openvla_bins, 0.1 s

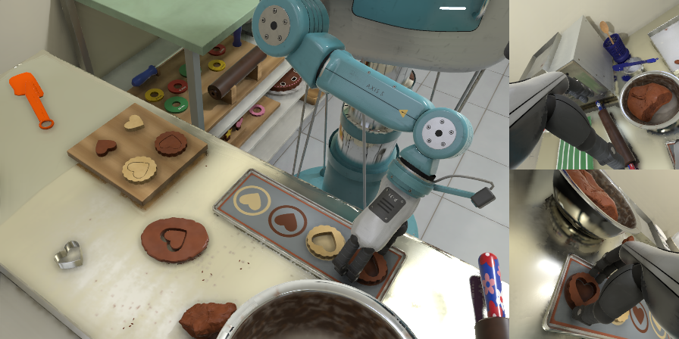R 169 138 710, -4 67 74, -79 44 -43, 53, tips 15 10 124, 21 80 126, 4 77 125. L 217 -64 374, -3 66 75, 21 -73 65, 96, tips 15 12 123, 21 -106 124, 4 -106 125. Base. Camera 640, 3 -66 -75

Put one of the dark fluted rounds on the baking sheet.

128 126 125 128 128 128 150 128 128 128 128 128 128 128 129 128 128 128 128 128 128 128 255 128 128 128 128 128 128 128 128 128 128 128 128
